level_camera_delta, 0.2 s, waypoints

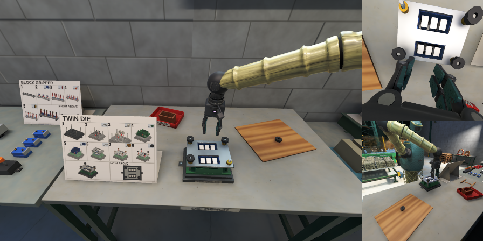R 142 486 559, 0 100 0, -98 0 17, 48. Base. Camera 659, 0 62 79, 100 0 0

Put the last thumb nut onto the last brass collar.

R557501511500474499500 B500500500
